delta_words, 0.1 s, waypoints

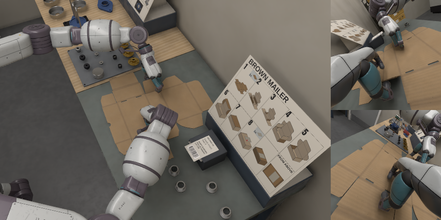R -73 1197 768, 1 100 0, -39 1 92, 30, tips 24 23 134, 24 93 136, 9 55 93. L -59 1170 981, 9 99 -15, -53 17 83, 29, tips 24 -24 133, 24 -93 135, 8 -54 93. Base. Camera 1201, 0 81 59, 100 0 0

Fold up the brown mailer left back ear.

R right 1 down 15 near 2 tipnear 2 tipright 1 open 4t500500500i498508505m500499499 L right 13 up 10 near 24 tipaway 0 close 1t500500499i500500500m500500500 B500499500
